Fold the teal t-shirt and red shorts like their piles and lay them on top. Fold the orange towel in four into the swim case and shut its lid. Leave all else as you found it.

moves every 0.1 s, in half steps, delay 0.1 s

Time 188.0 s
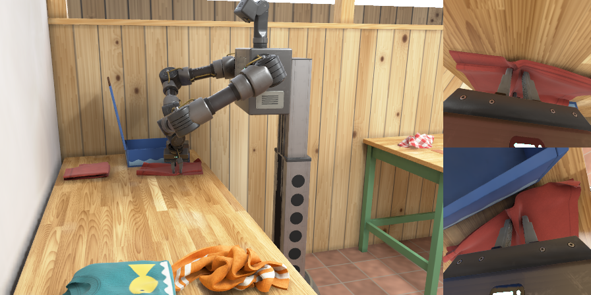C514 R442645749498597522600501505017e432540779 L444645719497590544400500494017e462567631

R501506502500500500492 L502506499499502498492
hold
L502506499500500500500
hold
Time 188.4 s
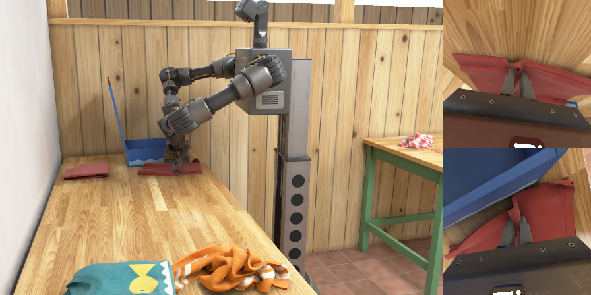C514 R442645749498597522600501505012e432540779 L444645719497590544400500494012e462567631

R501506502501500497494 L502506499499500498494
R499506503501500497494
R499506503500500500495 L500506500499500498495
R502506503500500500495 L500506500499500498495
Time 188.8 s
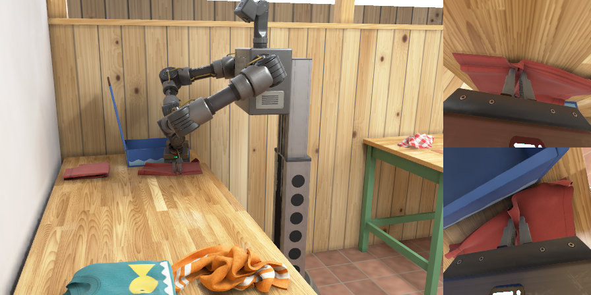C514 R442645749498597522600501505009e432540779 L444645720497590544400500494010e462567631

R502508503500500500495 L502506499499500498495
hold
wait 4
R501498502e499494498 L501498497
R501490502e497486499 L501490497498500501500
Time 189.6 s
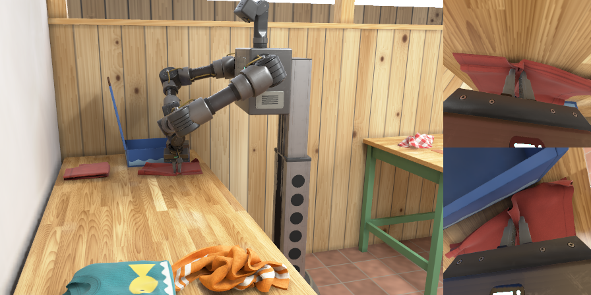C514 R442645749498598522600501505009e432540779 L444644719497590544400500494010e461567631

R501482502500498500500e497482499 L501482497
R500476500 L501478497501498502500
R501470497 L499470496
R499468496501498502500 L499468496501498502500
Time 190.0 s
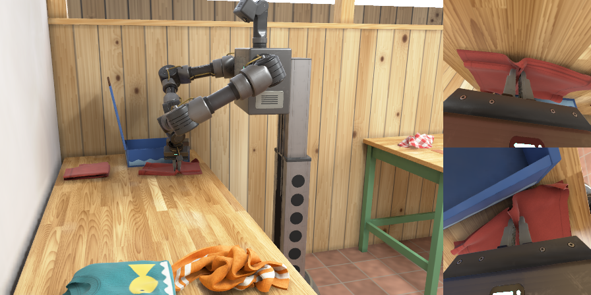C514 R442641749497598522600501506009e431536780 L444641719496590544400499493008e461565629

R498466494 L498466494
R498464494498498501500 L498466494501498502500
R498460494498498501500 L497464492
R499460491 L499462491501498502500
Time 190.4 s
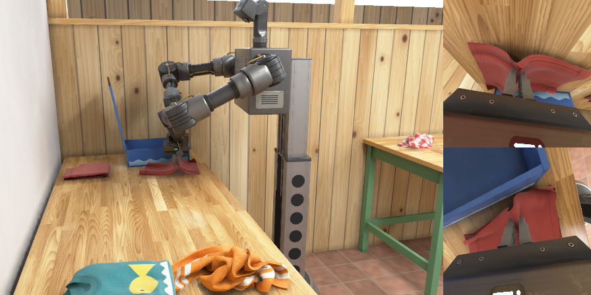C514 R442634748496598521600502508009e430530780 L444633718494589545400498492008e460561627

R498460489501498502500 L500460488499498503500
R496460486e498454482 L497462485499498503500
R495460484501498502500e500442474 L495462484501498502500
R493460483e500448478 L496460483501498502500
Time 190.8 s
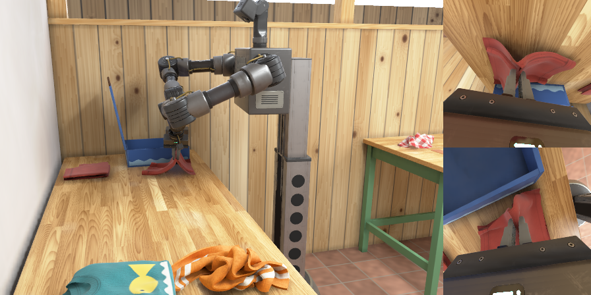C514 R442626746495598521600503509009e430524778 L443626716492589545401496491008e459557625

R495458482498498501500e503456483 L497458481501498502500
R492458481498498501500e504464488 L495458482501498502500
R492460481 L495460482501498502500
R491458479501498502500 L494458480
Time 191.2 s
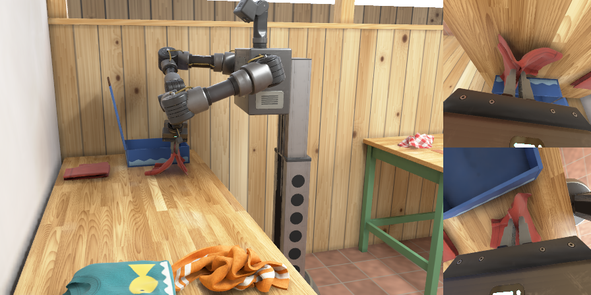C514 R440617742494598521599504510009e430513774 L442617711490589545401495489008e458551619

R492458481e507454481 L494458480501498502500e498466479
R492460481499498503500e509444477 L495458482501498502500e497464481
R493460483e511448483 L495458482
R493462483500498500500 L496460483501498502500
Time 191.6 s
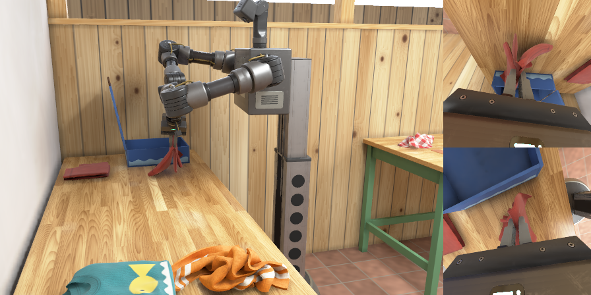C514 R438609738492598521599506511009e432505771 L441609708489588546401494488008e458546616

R492462484500498500500 L495462484
R490462485499498503500 L493464486499498503500
R492464484499498503500 L493466486499498503500
R492466484 L496466486501498502500
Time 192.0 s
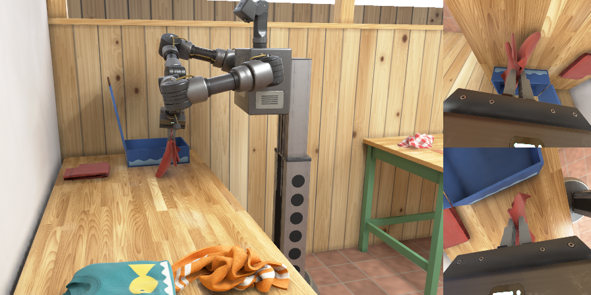C514 R436600734491598520599507513009e434497768 L440600704486588546401492486008e458539612

R493468486501498502500 L495468484501498502500
R492470488 L496472486501498502500
R492472488498498501500e511468495 L495474489501498502500
R493476490498498501500e513466491 L496476491501498502500
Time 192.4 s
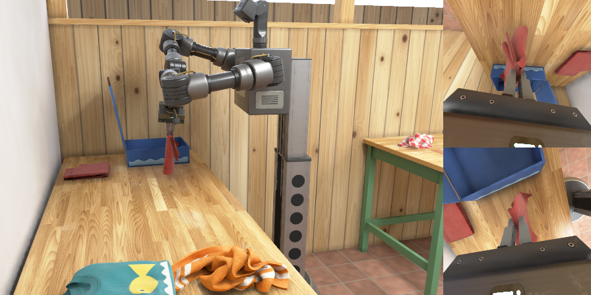C514 R435593731490597520599508514009e436491767 L439594701485587547402491485008e458535609

R495480492e512470490 L496478491501498502500
R497482492e512472490 L497480492501498502500
R497488495501498502500e507482493
hold
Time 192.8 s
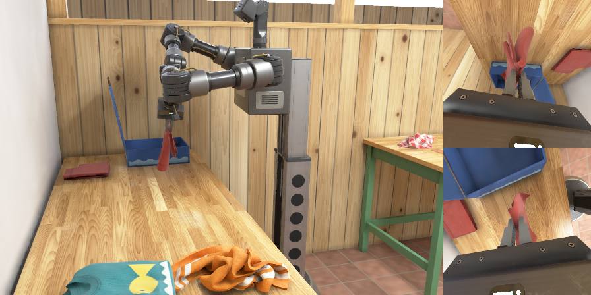C514 R434589729489597519599508515009e438486765 L438589699483587547402490483008e459532607

R500500500 L500500500
hold
hold
hold
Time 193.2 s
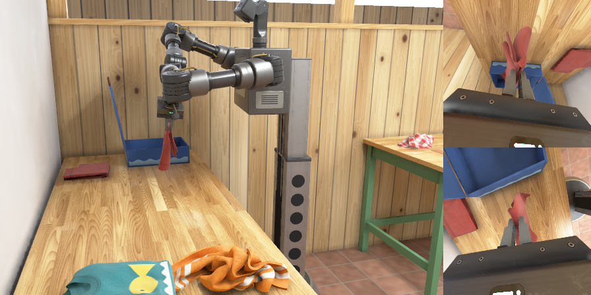C514 R434589729488597520598509515009e438486765 L438589699483587547402490483008e459532607

B500500505
B500500512
B500500521
B500500529
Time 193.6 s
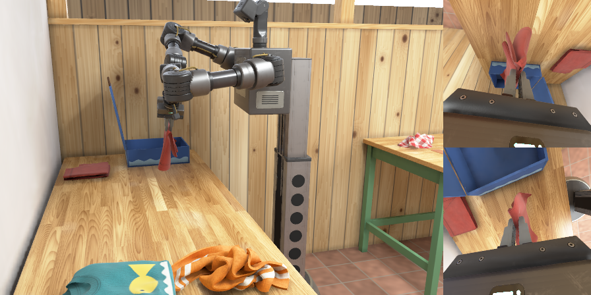C514 R433589727488597519598509518009e437486761 L438589697482587546402490481008e463532604

R502498496500500500500 B500500537
L502498496 B500500544
R501500497 B500500551
B500500557
